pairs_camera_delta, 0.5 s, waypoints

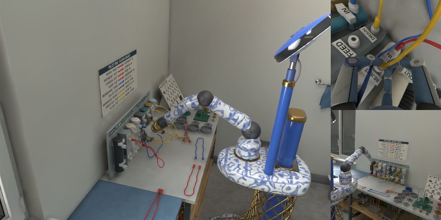R -152 193 1947, -55 45 70, -28 69 -66, 7, tips 0 -15 133, 9 7 129, -3 8 130. Base. Camera 1158, 2 -90 -43

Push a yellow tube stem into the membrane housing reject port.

position x=+7 y=-2 z=-10 rotation rx=+0.0 ry=-0.9 rz=-0.4 grip=+13 thumb thumb_x=+0 thumb_y=-7 thumb_z=+0 index index_x=+10 index_y=+5 index_z=+3 middle middle_x=-15 middle_y=+5 middle_z=+2 | base forward=+1 left=+0 turn_left=+0.0
